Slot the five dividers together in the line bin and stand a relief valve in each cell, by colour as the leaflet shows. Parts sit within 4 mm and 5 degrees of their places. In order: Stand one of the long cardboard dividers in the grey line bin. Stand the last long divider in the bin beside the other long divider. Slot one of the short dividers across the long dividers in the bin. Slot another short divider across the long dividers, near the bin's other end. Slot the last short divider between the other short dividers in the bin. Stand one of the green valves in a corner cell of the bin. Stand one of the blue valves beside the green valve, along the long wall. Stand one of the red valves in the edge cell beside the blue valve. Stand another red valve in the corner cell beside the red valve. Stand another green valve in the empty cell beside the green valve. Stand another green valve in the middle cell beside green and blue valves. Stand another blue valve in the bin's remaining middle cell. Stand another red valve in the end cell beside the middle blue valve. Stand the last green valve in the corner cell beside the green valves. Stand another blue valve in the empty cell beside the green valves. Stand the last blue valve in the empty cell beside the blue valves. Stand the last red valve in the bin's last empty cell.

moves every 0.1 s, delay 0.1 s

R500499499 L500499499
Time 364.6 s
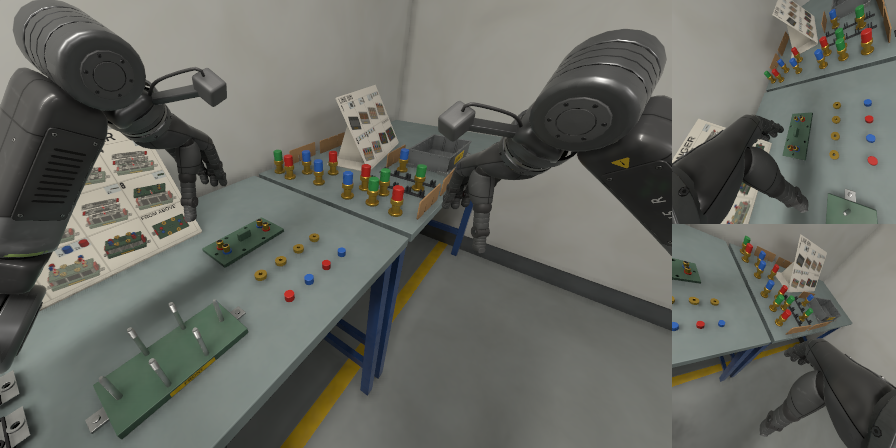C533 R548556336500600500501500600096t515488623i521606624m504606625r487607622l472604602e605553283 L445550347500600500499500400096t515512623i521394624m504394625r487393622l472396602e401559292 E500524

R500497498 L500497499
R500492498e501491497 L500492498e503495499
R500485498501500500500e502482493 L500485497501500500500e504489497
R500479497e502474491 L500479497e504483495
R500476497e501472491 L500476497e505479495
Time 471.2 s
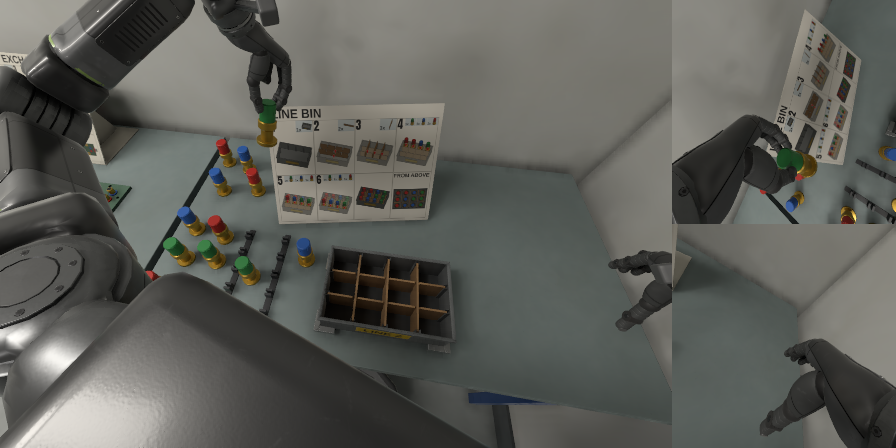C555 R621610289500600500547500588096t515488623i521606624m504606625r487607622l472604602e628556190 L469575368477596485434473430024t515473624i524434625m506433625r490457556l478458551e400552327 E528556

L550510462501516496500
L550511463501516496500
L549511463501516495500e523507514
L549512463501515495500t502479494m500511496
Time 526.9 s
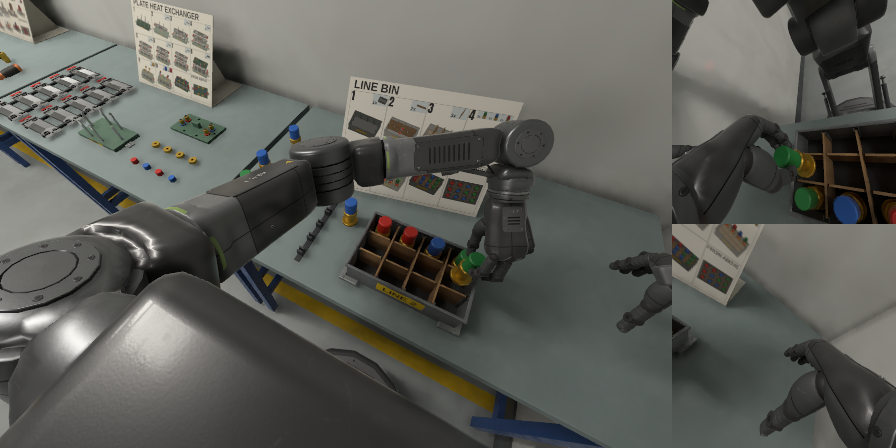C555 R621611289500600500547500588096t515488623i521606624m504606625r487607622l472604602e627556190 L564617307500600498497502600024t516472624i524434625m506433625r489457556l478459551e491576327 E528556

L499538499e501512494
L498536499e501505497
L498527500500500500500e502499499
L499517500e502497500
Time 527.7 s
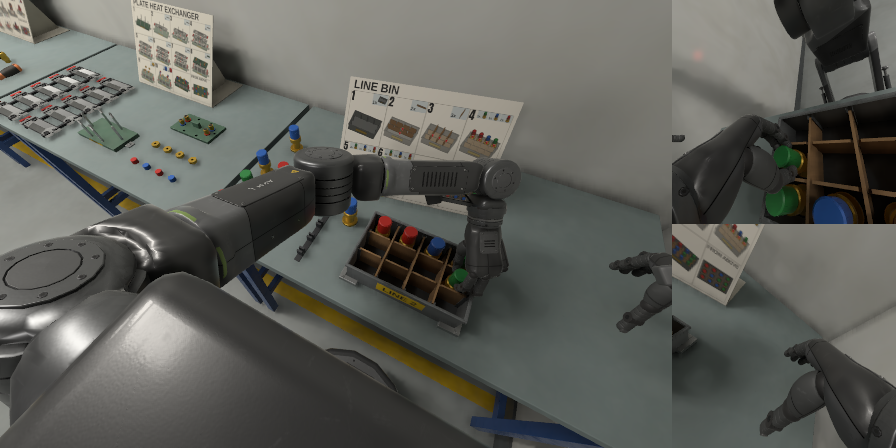C555 R621611289500600500547500588096t515488623i521606624m504606625r487607622l472604602e627556190 L564634307500600497497503600024t516472624i524434625m506433625r489457556l478459551e492579326 E528556

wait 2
L499500499t501488497i499506499m500506498
Lt499500500i500501500m500501500e503495501
Lt500501500i500499500m500499500
L499497500t500501500i500498500m500498500
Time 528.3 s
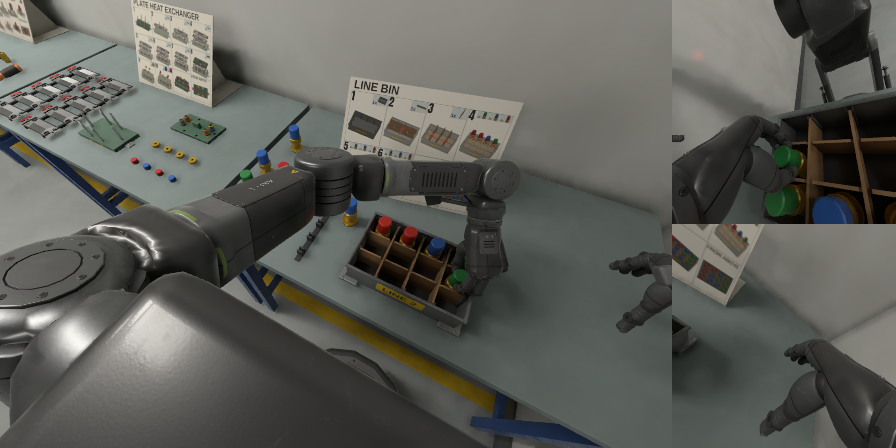C555 R621611289500600500547500588096t515488623i521606624m504606625r487607622l472604602e627556190 L564635307500600497497503600026t516474624i524433625m506433625r489457556l478459551e492578326 E528556

L499493500t500501500i500498500m500498500
L498486500t500502500i500497500m500497500
L494475503500497500500t500507500i500494500m500494500r500500503l500500502
L487468507500494500500t499506500i500495500m500495500r500501504l500501503
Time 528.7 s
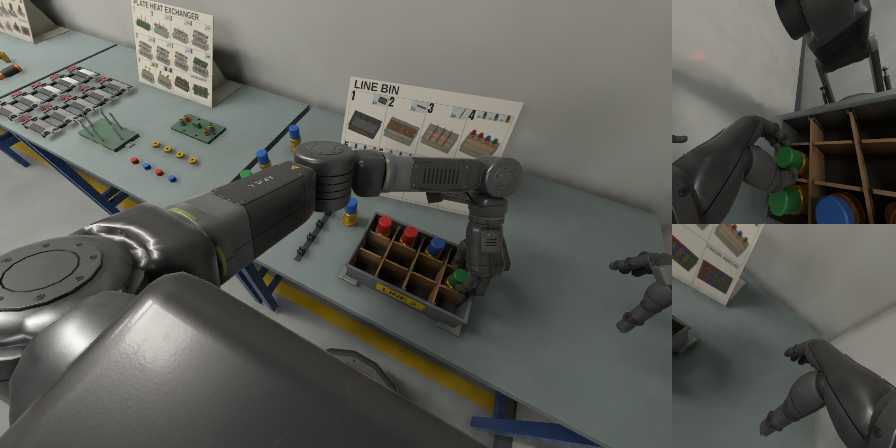C555 R621611289500600500547500588096t515488623i521606624m504606625r487607622l472604602e627556190 L564631307500600497497503600032t516476624i524429625m506429625r489457556l478459551e490576328 E528556

L472470516500490500500i499497500r500502507l501502506
L457479524500487500500
L447489530500486500500r500499503l500500503e438497524
L445495531500486500500r500500502l500500502
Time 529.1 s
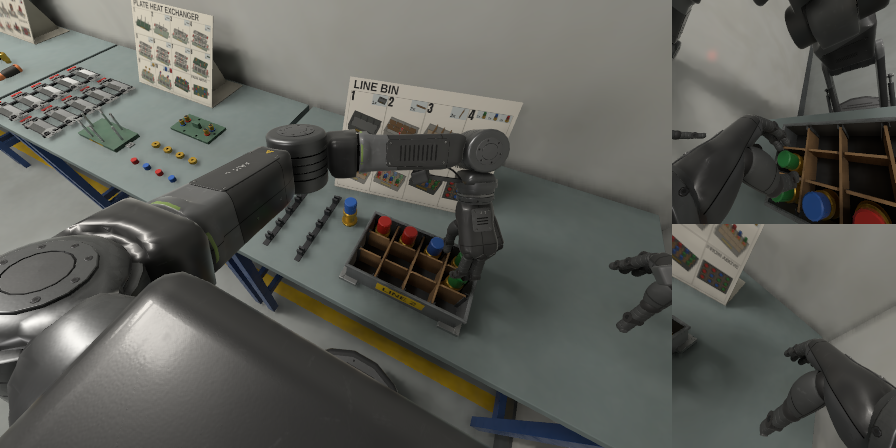C555 R621611289500600500547500588096t515488623i521606624m504606625r487607622l472604602e627556190 L552621314501600498482502598041t515481624i524425625m506425625r490459563l478461557e472574337 E528556

L446498531500486500500r500500502
L447499531500486501500r500501502
L447500532500487501500l501500501
L447500532500487501500e444494499
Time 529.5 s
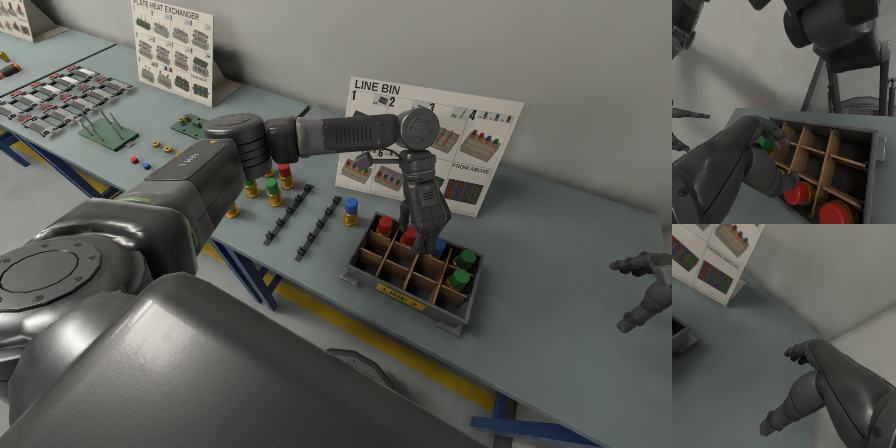C555 R621611288500600500547500588096t515488623i521606624m504606625r487607622l472604602e627556189 L532621327501600499464502593041t515481624i523425625m506425625r490459565l478461558e448573340 E528556

L446501532500487500500r500500501e445493496
L447501531500487500500e447493492
L446501530500487500500e450493489
L446500530500487501500e453491487
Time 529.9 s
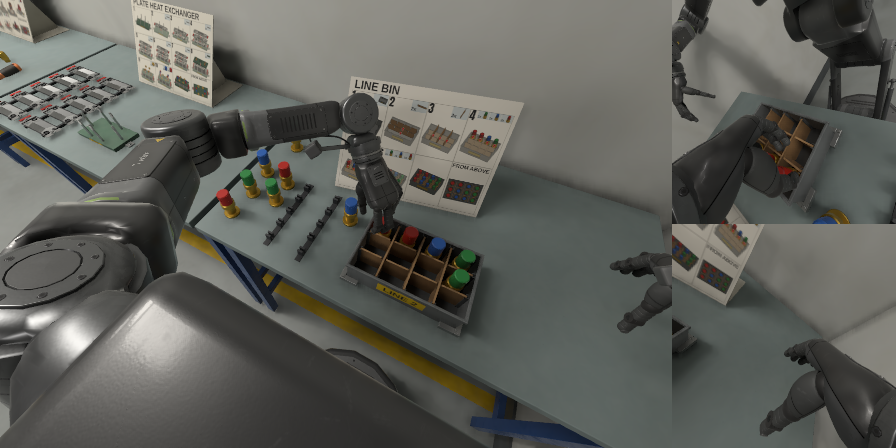C555 R621611288500600500547500588096t515488623i521606624m504606625r487607622l472604602e628556189 L512621339501600499448502585041t515481624i523425625m506425625r490460566l479461559e427571338 E528556

L446499531500487501500e457490486
L447499532500486501500e461490485
L448499531500487500500e466491485
L448499531501487500500e469490485
